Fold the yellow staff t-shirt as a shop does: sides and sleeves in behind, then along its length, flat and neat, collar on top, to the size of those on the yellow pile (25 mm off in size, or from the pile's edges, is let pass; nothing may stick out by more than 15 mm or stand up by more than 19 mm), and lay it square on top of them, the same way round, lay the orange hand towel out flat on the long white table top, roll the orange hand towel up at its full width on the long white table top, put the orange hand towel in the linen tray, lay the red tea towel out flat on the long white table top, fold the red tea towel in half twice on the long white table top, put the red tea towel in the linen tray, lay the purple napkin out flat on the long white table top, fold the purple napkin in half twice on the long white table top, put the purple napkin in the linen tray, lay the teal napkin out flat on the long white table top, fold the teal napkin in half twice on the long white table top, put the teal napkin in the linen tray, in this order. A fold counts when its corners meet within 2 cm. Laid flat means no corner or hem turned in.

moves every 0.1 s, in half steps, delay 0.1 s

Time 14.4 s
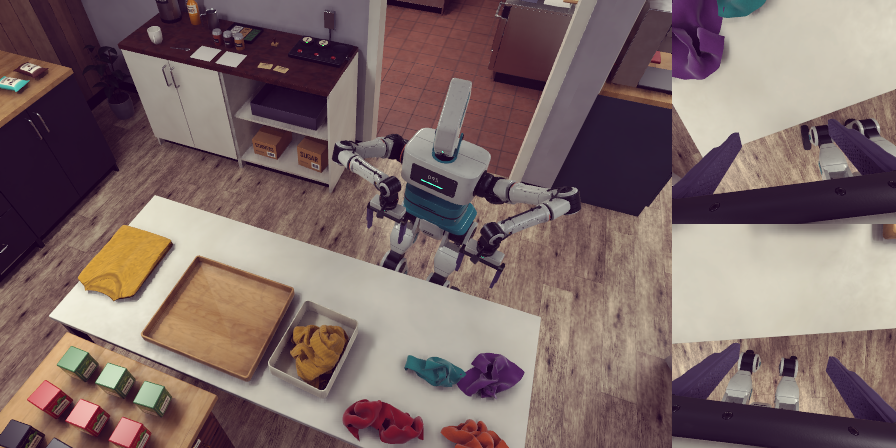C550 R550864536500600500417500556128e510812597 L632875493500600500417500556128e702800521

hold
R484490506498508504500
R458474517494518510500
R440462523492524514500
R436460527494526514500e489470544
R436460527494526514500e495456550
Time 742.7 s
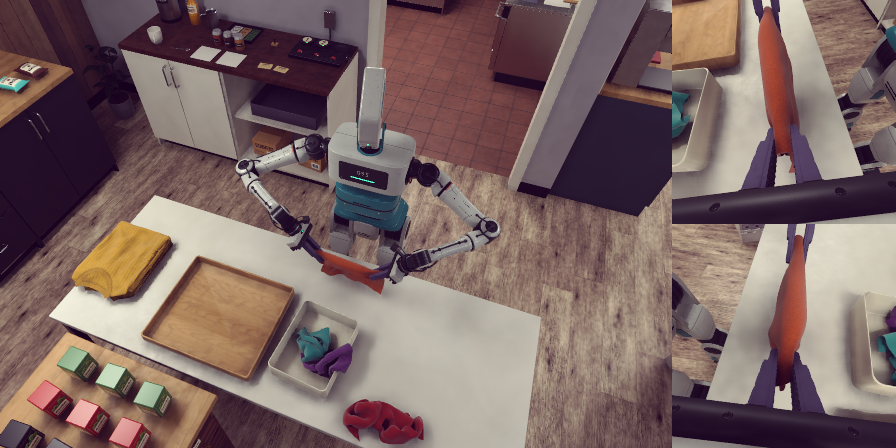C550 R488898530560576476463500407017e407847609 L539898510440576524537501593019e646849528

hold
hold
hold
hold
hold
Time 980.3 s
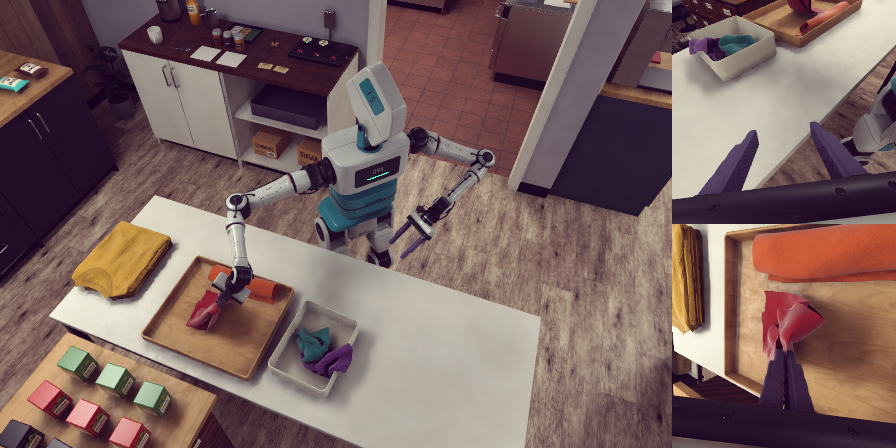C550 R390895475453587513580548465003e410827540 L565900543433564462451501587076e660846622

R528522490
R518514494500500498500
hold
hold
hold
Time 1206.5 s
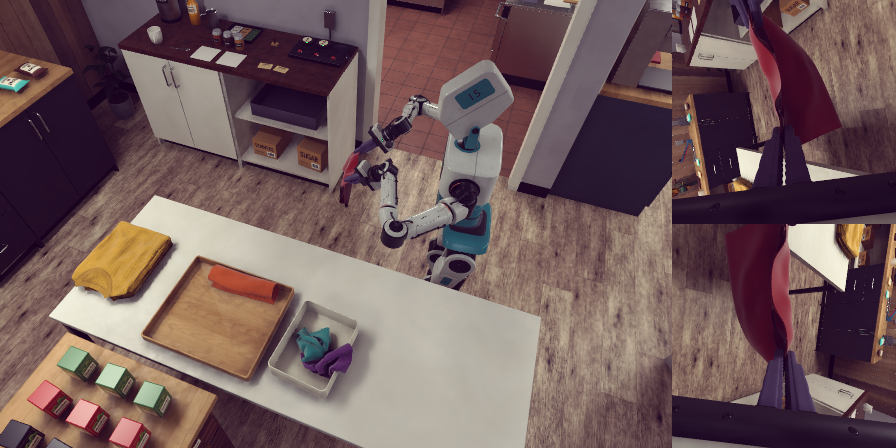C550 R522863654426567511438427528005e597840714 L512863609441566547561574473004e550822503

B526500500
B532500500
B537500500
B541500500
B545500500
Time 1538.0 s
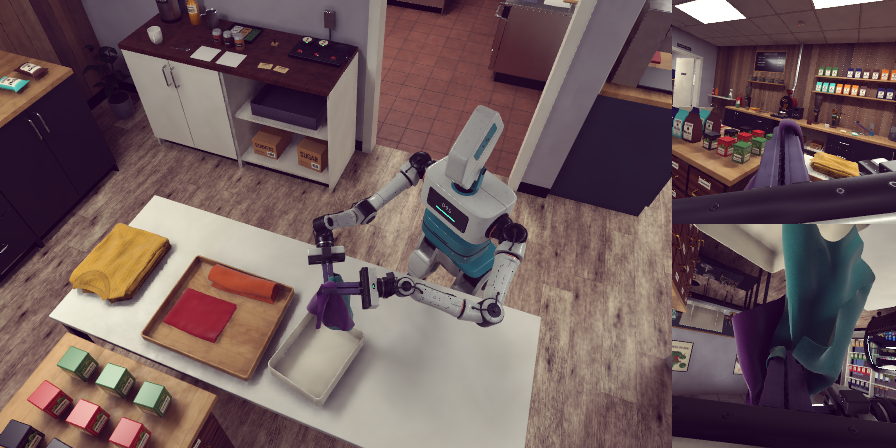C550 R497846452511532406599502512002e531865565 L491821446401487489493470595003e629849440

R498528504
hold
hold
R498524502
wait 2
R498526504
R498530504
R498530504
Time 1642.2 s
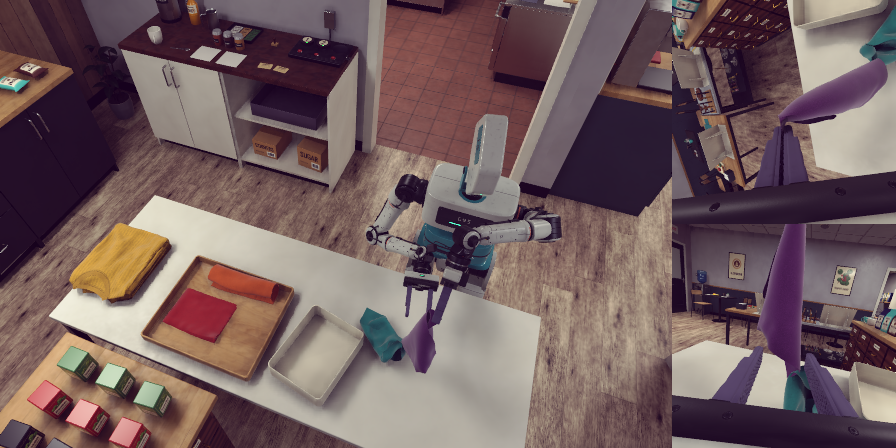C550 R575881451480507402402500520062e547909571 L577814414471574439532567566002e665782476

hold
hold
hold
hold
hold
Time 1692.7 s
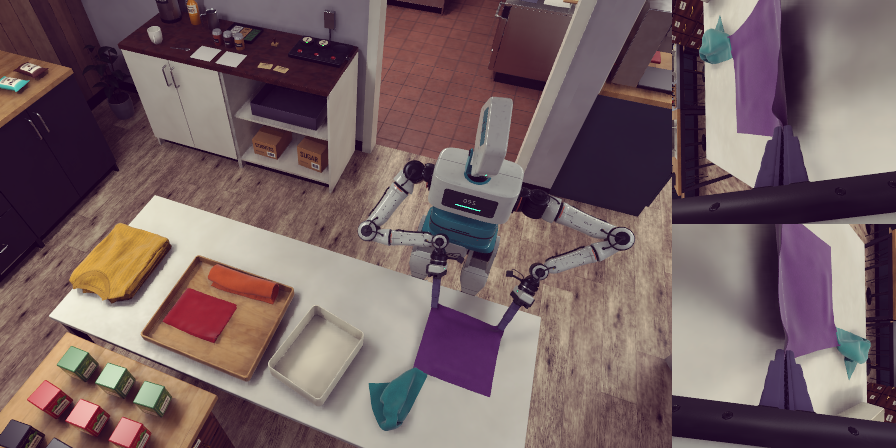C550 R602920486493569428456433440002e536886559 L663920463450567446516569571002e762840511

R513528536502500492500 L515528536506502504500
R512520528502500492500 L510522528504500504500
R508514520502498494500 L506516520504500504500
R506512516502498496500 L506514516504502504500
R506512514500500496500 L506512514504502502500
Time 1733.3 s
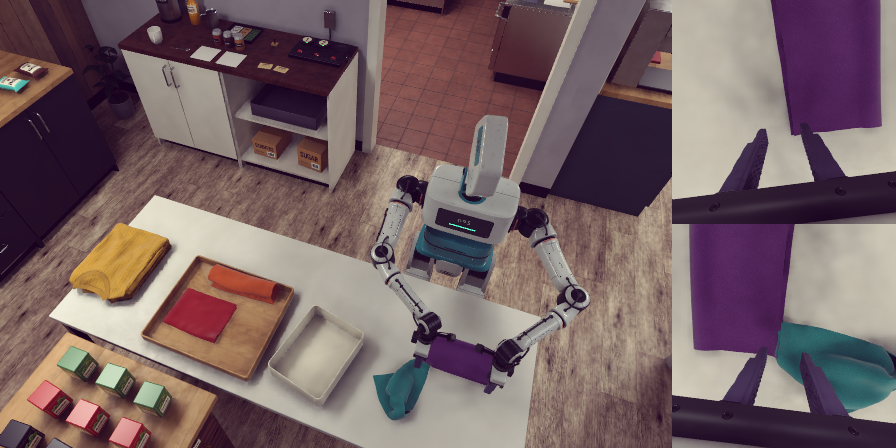C550 R576920431498600495464494407048e539850501 L641922408498600497529504596048e704848451

R448470523494500502494 L506494518502462498500
R450472523494500502504 L508496516502462500500
R452474525494500502490 L506498516502462500500
R452474525494500504500 L506496518502462500500
R450472525494500504500 L506496518504462500500
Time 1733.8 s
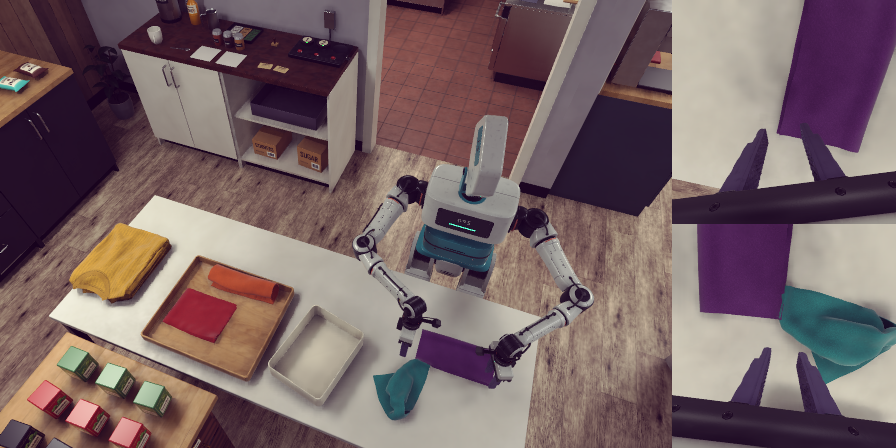C550 R563912438496599487464487408038e524848510 L643920413499600498493502600048e707848452

R450470523496500502500 L506496516504462500500
R450472523496500502500e459482537 L504496516502462500500
R452474529496500502500 L504500516502462500500
R455476535496500502500 L506502516502464500500
R453476535 L506504516502464500500
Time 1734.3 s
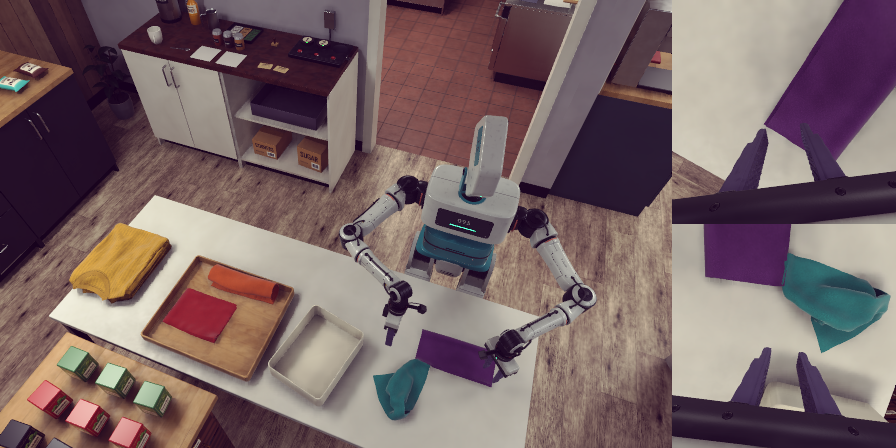C550 R549904445494598482464481409038e513844521 L644920418500600500458500591048e710849453

R453478535498500500500 L504504516502464502500e514498504
R453478537498500502500 L504504516502464502500
R453478537498500502500 L506502516502464500500
R455478537498500500500e471484550 L504504516500464502500
R455480537498500500500 L504506516500464502500
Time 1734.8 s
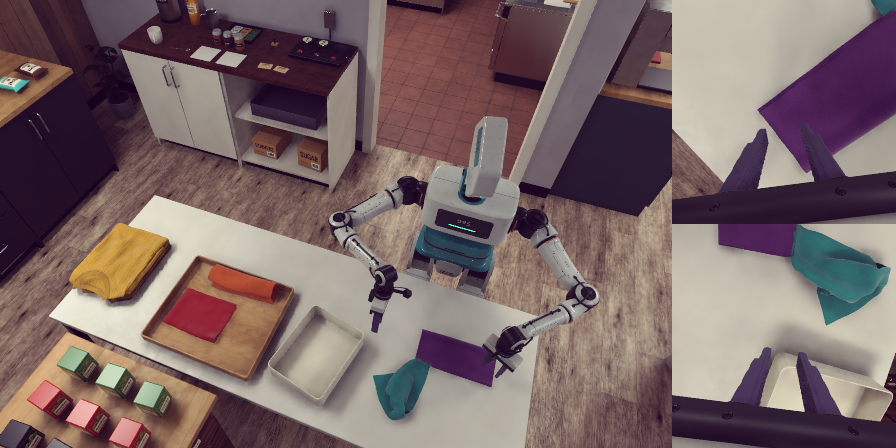C550 R536898455493597479465478409038e504842534 L645921422499600501429499571048e714850454

R455480537496500502500 L506504516502464500500
R455478537 L506504516502464500500
R453476537498502502500 L504504516502466502500
R457478535498502502500 L504504514502468502500
R474488522 L502502508502480500500
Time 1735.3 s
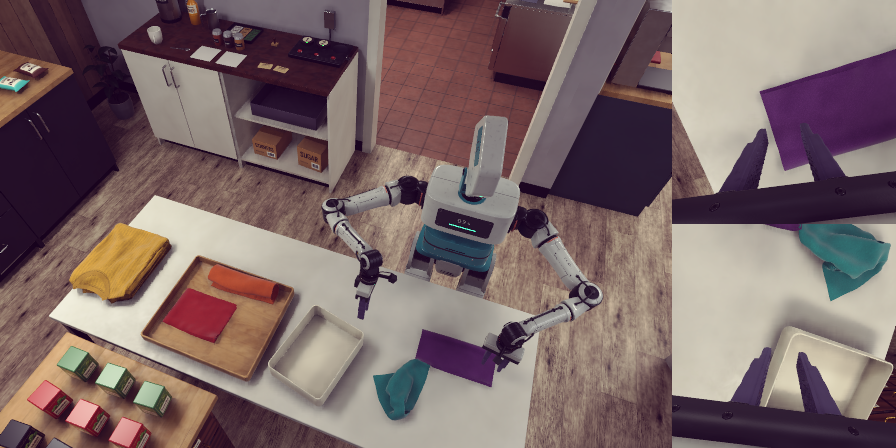C550 R524892465491597476464474410038e498839549 L646922426497600501410497543048e717851456

R490496506500500500500 L500500502500492500500
L500500500
hold
L500502500
L502512498
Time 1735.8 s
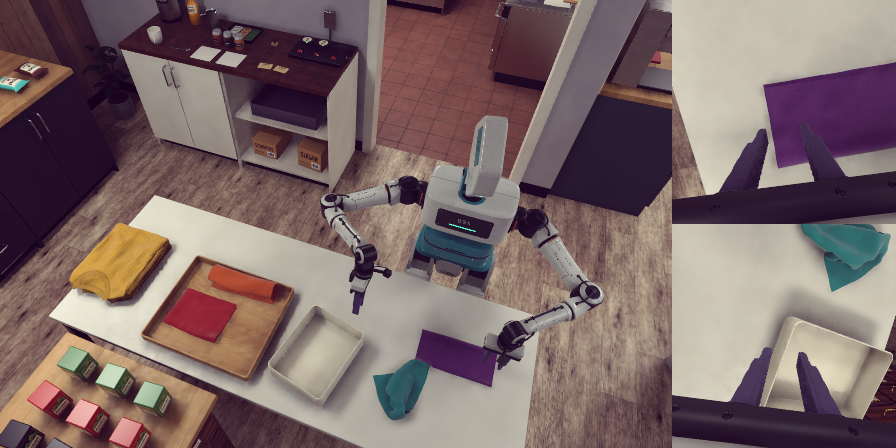C550 R521891467491597476464474410038e498839550 L646922427497600501407497537048e718851456

L506522496
L506526496
L504526496
L502520498
L500516500
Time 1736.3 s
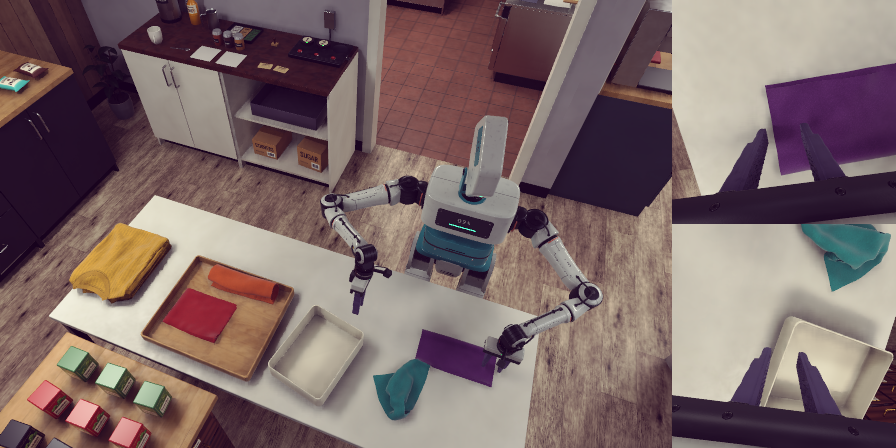C550 R521891467491597476464474410038e498839550 L647928426497600501407497537048e718853457

L500514500
L500514500
hold
L500506500500500500493
L496506500
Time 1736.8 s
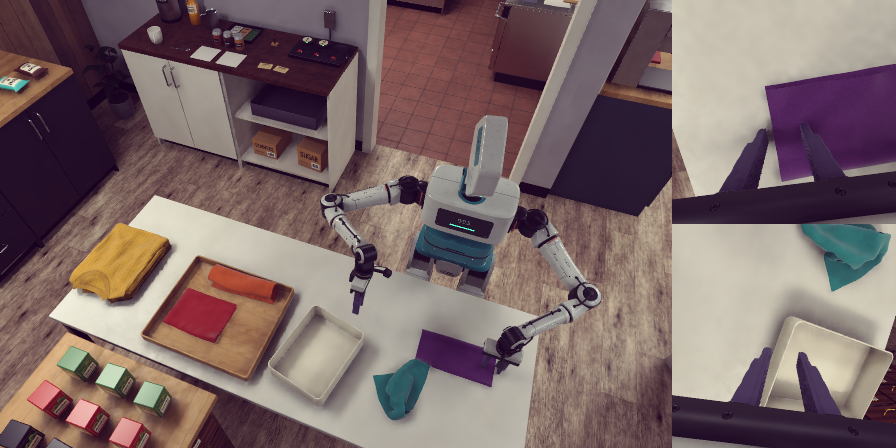C550 R521891467491597476464474410038e498839550 L647930426497600501407497537048e717854457

L494506502500500500485
L490506504
R500500500 L492504504502500502490
L492504504502500502490
L494504502500500500493
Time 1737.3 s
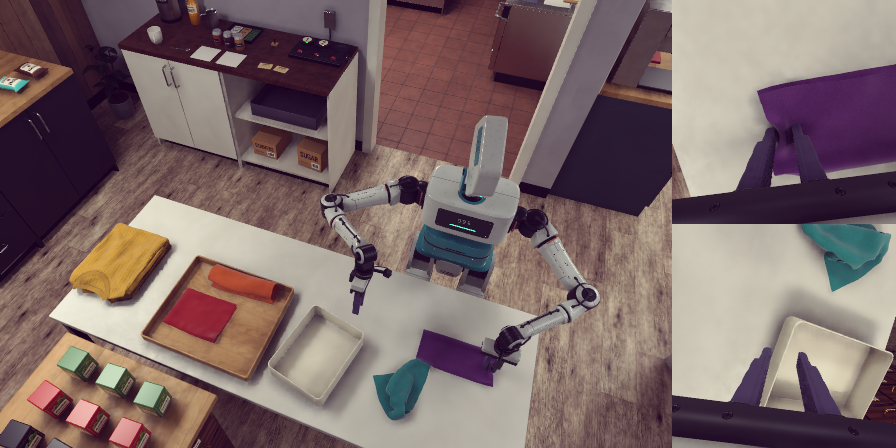C550 R521891467491597476464474410038e498839550 L645930426497600501407496537023e716855456

L494504504
L494506504500500498492
L492506504
L494506504500500500497
L492506504
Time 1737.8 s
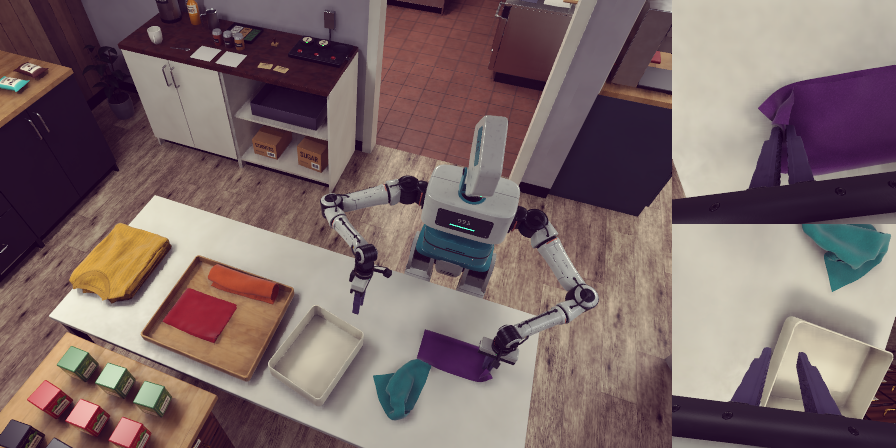C550 R521891467491597476464474410038e498839550 L643930427497600501407497537004e715855456

L494506504
L496506504
L498506502
L500506502502500500496
hold
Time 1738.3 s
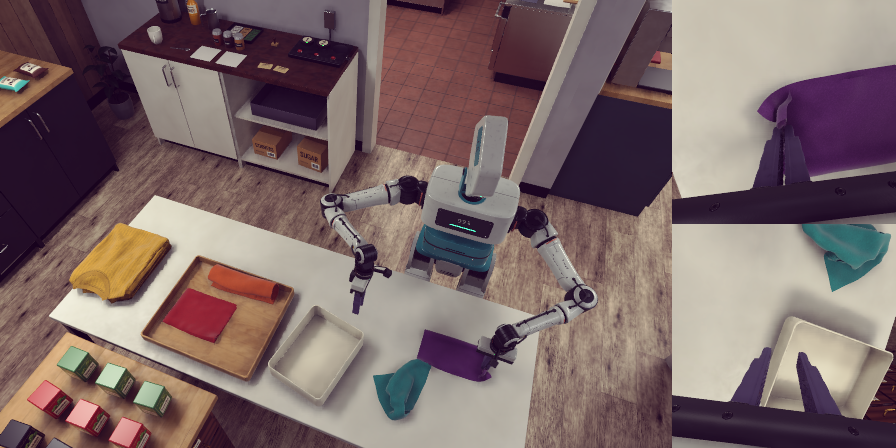C550 R521891467491597476464474410038e498839550 L642930427497600501407497537002e714855456

hold
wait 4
L498490502500500498500
L494474504498500496500
L490464502498500496500
L488464504498500494500e484480488
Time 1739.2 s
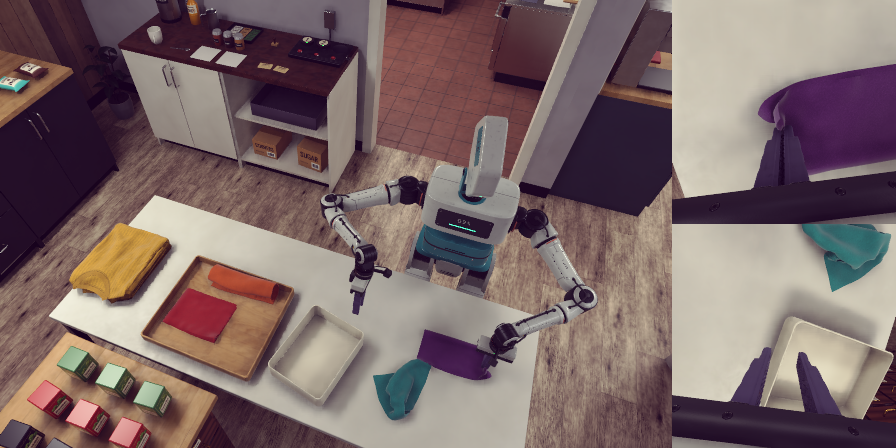C550 R521891467491597476464474410038e498839550 L642927428498600500407499537002e713854455

L476462508498500490500e466478483
L464458513496500486500
L458456515494500484500
L460460515494500486500
L474474510498500492500
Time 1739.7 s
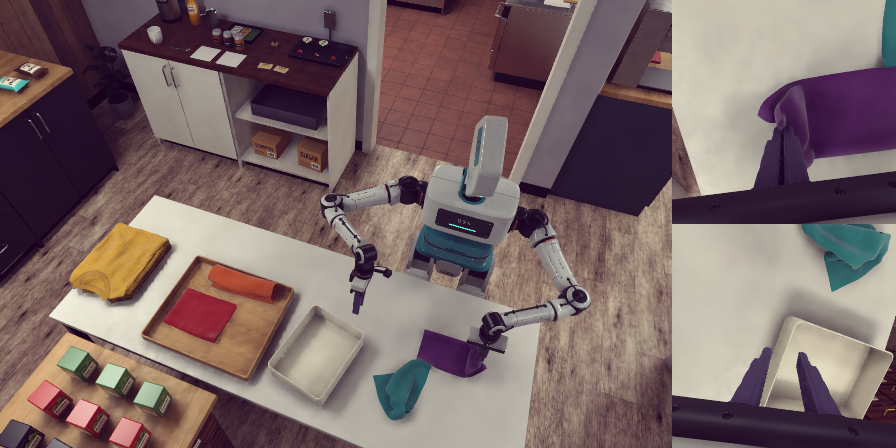C550 R521891467491597476464474410038e498839550 L633916431509599496408510537002e700848450

hold
L500500500
hold
hold
L484498506498500494500
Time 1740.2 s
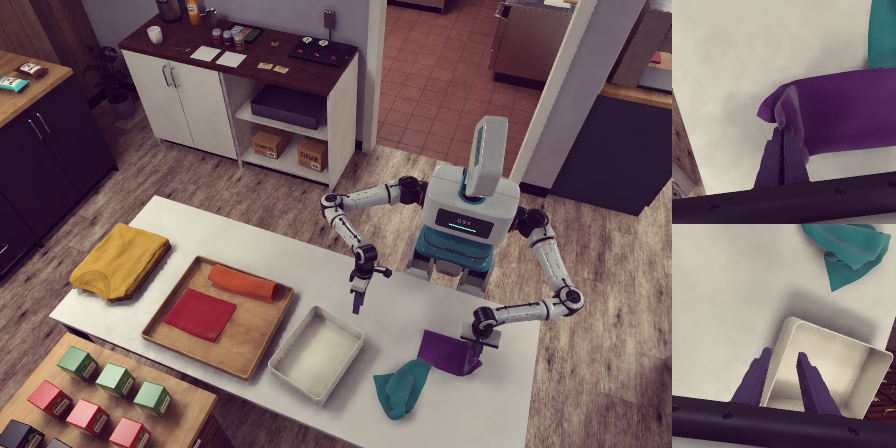C550 R522891467491597476464474410038e498839550 L631913432512599496408512537002e698848449

L466494513496500488500
L458492517494500486500
L460492517494500488500
L462490515494502488500
L458492515494500488500e432476501
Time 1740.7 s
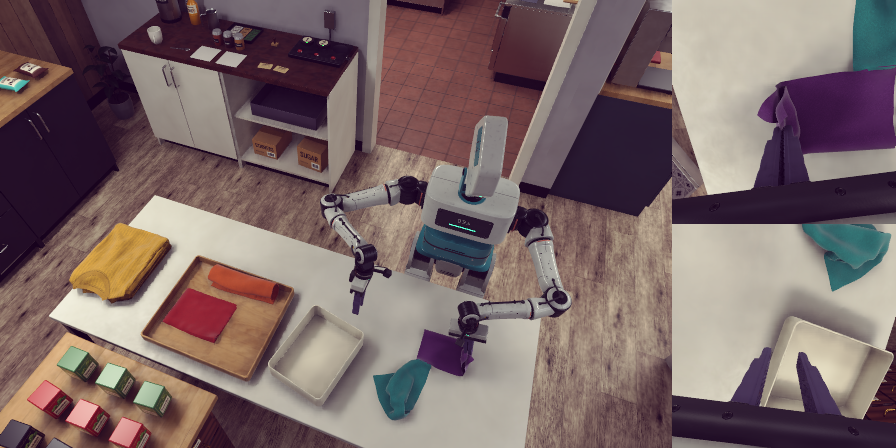C550 R521891467491597476464474410038e498839550 L622912435522597492410523536002e681847448

L452504519494500484500e416464505
L446514521492500480500e400468516
L444518519492500480500e394488524
L444518519492500482500e399504534
L452522517494500488500
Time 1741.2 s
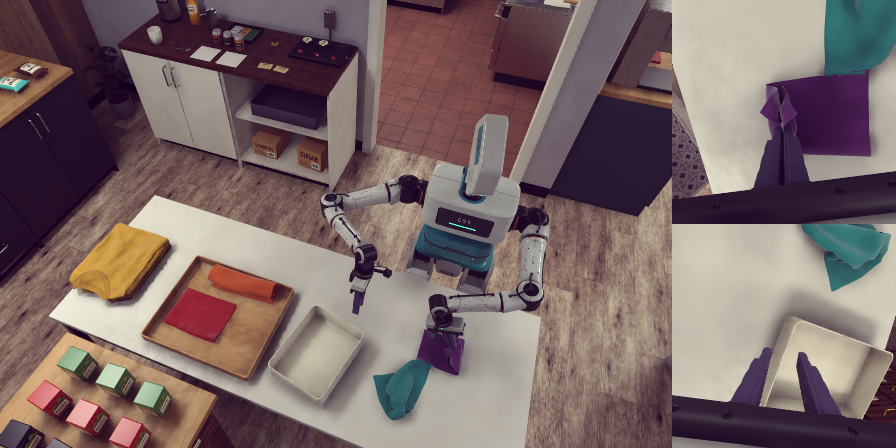C550 R521891467491597476464474410038e498839550 L608915441538591485415541534002e655842454

L460524517
L464532515498502498500
L464530513
L472526510498500496500
L482522506498500496500
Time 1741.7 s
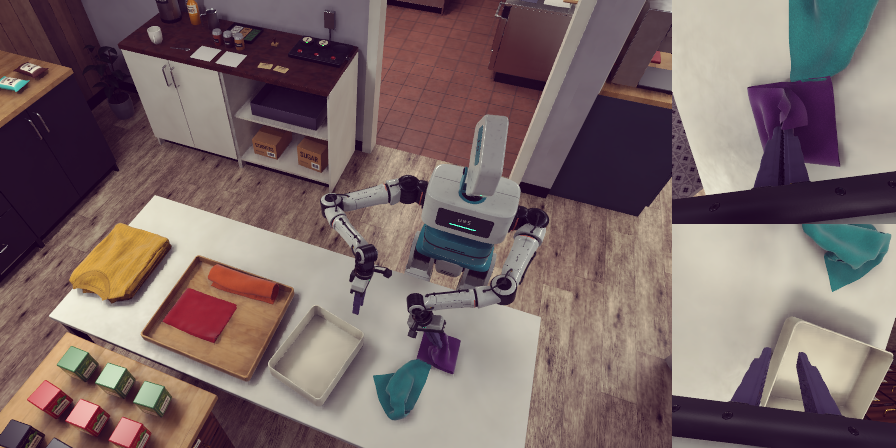C550 R521891467491597476464474410038e498839550 L597922445543589483418546533002e642847462

L486520506498500496500
L488518504498502494500
L492510502
L498504502498500500500
hold
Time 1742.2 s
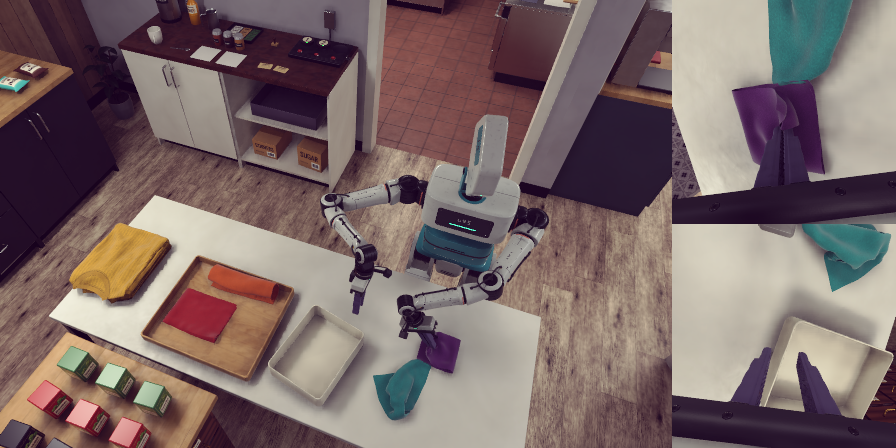C550 R521891467491597476464474410038e498839550 L594926446547586481420550533002e636849466

hold
hold
L498502500
L496504500502500504515
L494504502504500510506
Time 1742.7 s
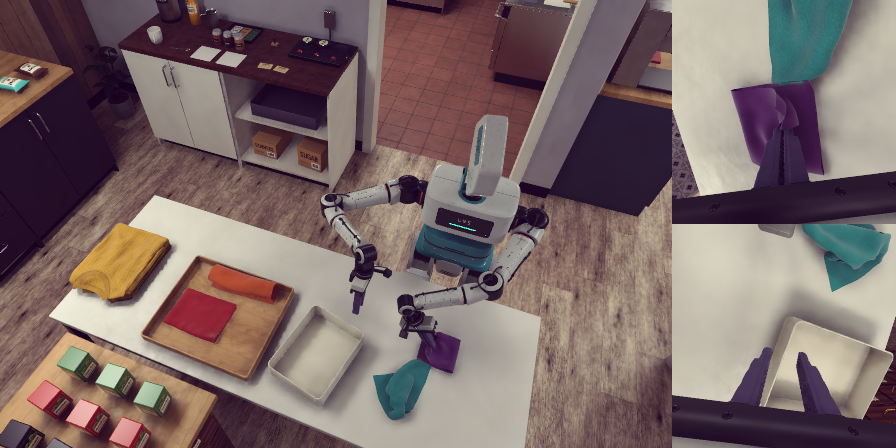C550 R521891467491597476464474410038e498839550 L594927446545587482419549532002e637850466

L494500502506500514514
L494498502506500516500
L492498502506500518516
L492498502508500518500
L492498502508500518516
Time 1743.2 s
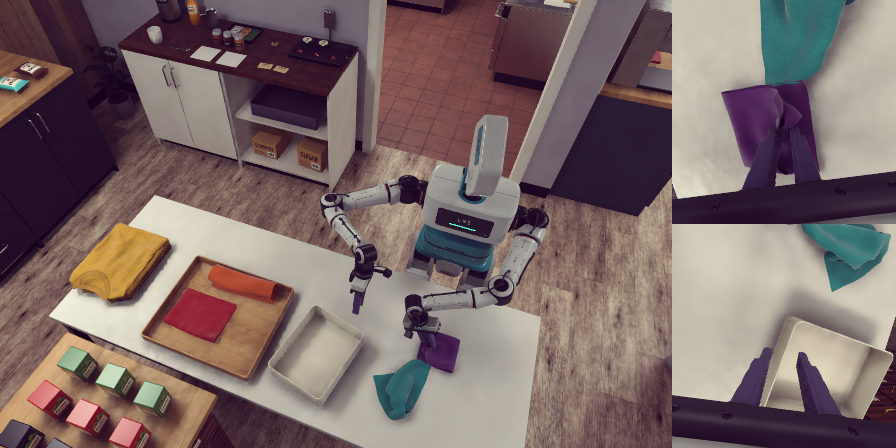C550 R521891467491597476464474410038e498839550 L592926447531594487413534535017e646849460

L492498504508500518500e536494479
L490500504508500520524
L490500504508500522500
L490500504508500522509
L490498502508500520500
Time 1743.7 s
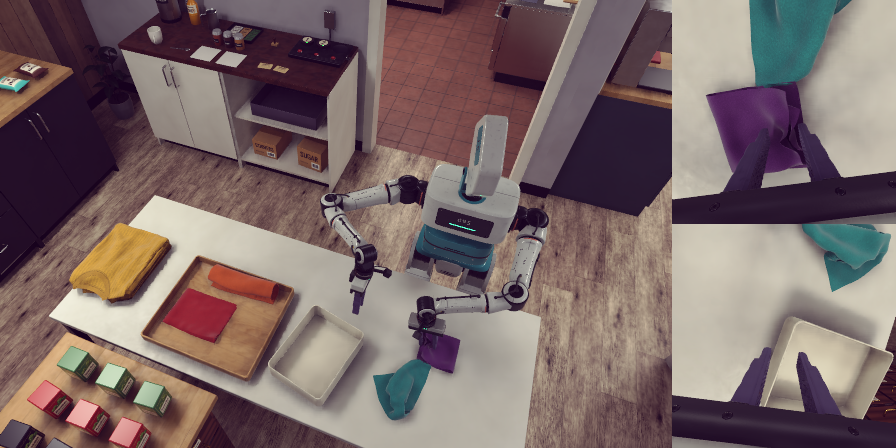C550 R522891467491597476464474410038e498839550 L590926448513599494408514537051e657849454

L490498504508500520500
hold
L500500500502500504500
hold
L500500500
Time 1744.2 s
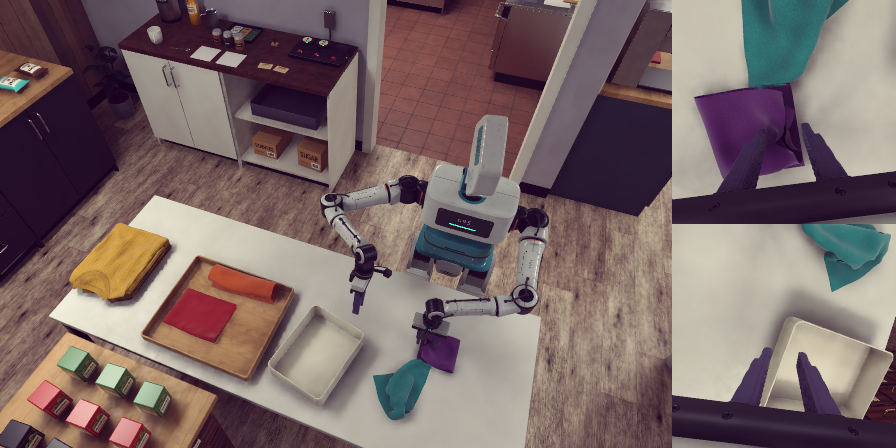C550 R521891467491597476464474410038e498839550 L588925448503600498407504537051e662850453

hold
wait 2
L498500506502500504500
L496498510504500508500
L498498512504500510500
L498498512504498510500
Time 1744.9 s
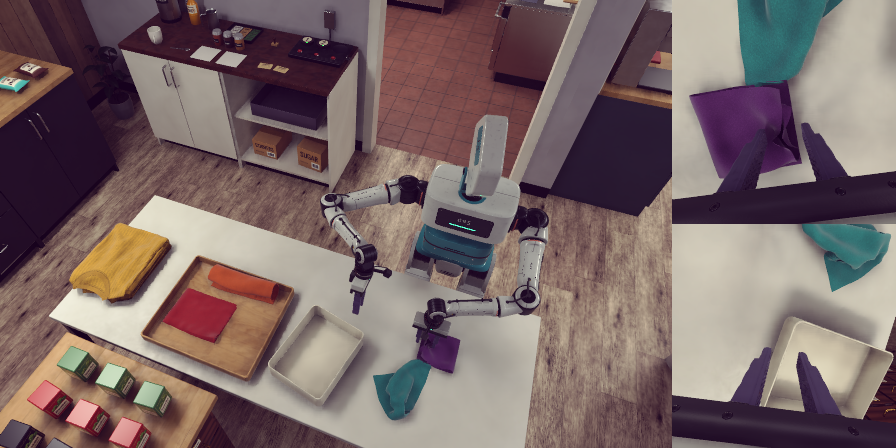C550 R521891467491597476464474410038e498839550 L588925450498600501407498538051e665851452

L494500510
L490504508500500502500
L486504506
L488502506
L488502506
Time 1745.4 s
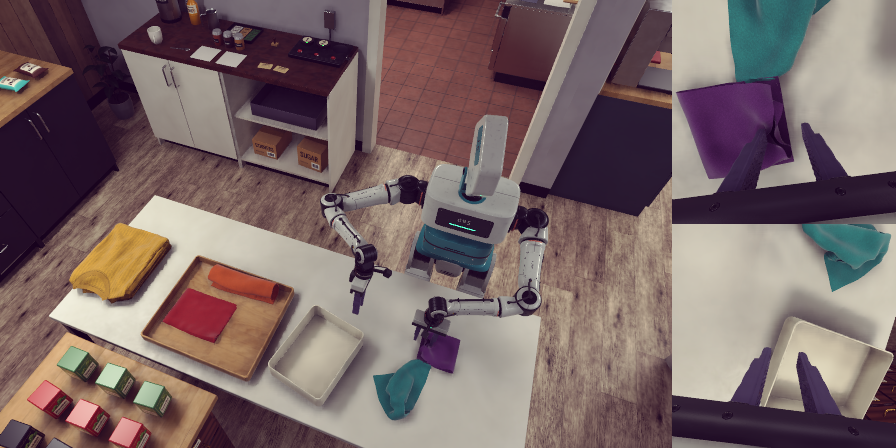C550 R521891467491597476464474410038e498839550 L585925452496600501407495537051e664852452

L488504506
L488506504500500498500
L490506504498500496500
L490506504498500494500
L490506502498500494500
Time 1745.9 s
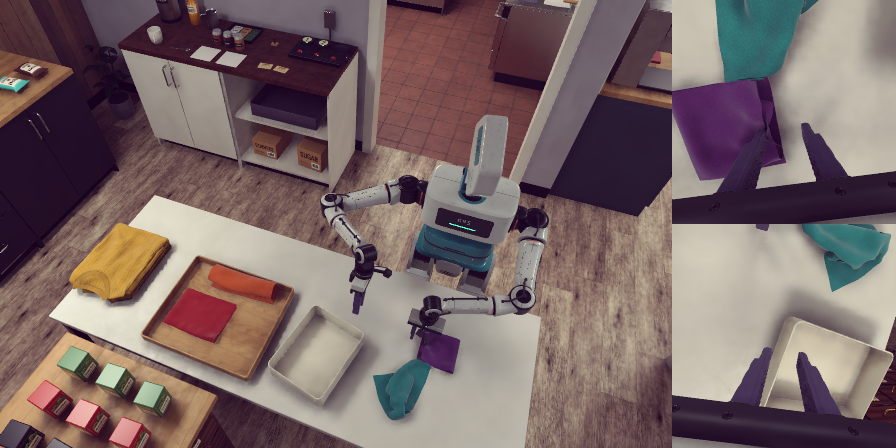C550 R521891467491597476464474410038e498839550 L582927454498600501407498537051e659853454

L492508502498500496500
L498508500
L500508500
L500508500
hold
